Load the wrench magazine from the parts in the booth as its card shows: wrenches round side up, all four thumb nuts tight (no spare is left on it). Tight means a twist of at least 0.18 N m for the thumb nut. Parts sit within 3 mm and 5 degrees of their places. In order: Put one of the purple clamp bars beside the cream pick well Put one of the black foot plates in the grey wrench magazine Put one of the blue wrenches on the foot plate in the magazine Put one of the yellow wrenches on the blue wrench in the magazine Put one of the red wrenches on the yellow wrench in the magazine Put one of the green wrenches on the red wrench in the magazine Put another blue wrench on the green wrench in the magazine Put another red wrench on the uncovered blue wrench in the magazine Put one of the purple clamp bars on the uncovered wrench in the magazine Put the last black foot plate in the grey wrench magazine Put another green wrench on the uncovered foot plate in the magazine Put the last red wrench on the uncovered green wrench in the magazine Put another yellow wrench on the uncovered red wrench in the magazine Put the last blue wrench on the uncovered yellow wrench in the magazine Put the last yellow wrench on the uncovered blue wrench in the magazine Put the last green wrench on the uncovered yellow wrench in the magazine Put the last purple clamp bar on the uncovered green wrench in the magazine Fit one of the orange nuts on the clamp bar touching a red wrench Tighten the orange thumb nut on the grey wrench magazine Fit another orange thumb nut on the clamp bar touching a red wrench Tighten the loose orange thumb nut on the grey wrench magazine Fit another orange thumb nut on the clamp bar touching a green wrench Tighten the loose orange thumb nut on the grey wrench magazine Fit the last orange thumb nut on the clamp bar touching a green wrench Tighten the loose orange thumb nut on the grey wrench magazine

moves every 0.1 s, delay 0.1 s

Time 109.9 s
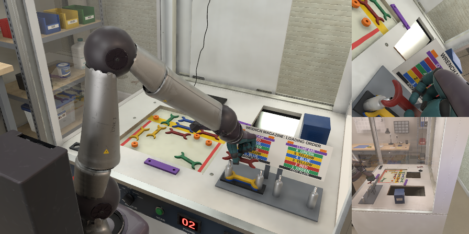C529 R555652444523597493546496589003t517533606i518558608m507545564r490542557l478541552e470548393

Rt500504498i501495498
R500500499
R500500499501500500500m500500501l500500501
Rr500500501
hold
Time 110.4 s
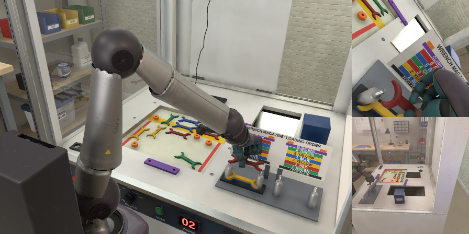C529 R558653442523597493546496589003t517533607i519558608m507545563r490543556l478542551e473548393

hold
R499508500500502501500
R499517500501503502500
R500525501501503502500
R500527500
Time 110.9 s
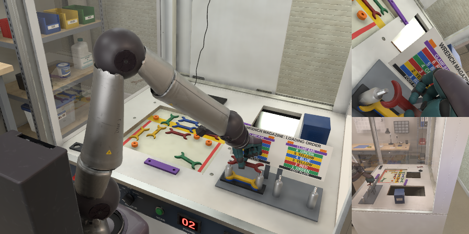C529 R558655442522597493547496588003t517533607i519558608m507545564r490543557l478542552e474549393

R499526500
R499524499
R500519499
R500514499
R500507499
